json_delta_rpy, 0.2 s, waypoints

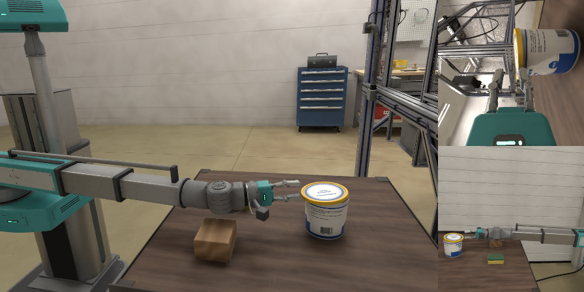R 115 1030 917, -24 97 5, -1 5 -100, 26. Camera 820 1012 1267, -92 -23 -31, -23 97 -5

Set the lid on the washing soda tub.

{"arm": {"position": {"x": -1.2, "y": 6.0, "z": 0.8}}}
